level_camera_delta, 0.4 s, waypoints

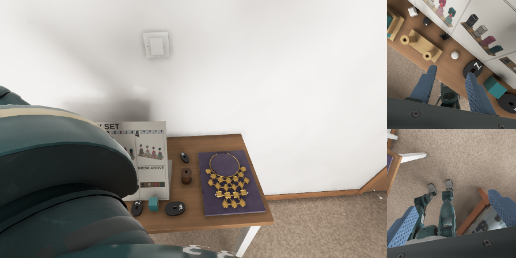R 410 208 10, 0 100 0, 74 0 -67, 110. L -253 552 296, -15 99 8, 88 10 45, 46. Base. Head 42 42. Camera 671, 0 67 74, 100 0 0

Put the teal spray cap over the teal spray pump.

R500500500 L567522508491532491500 B500500500 E500500
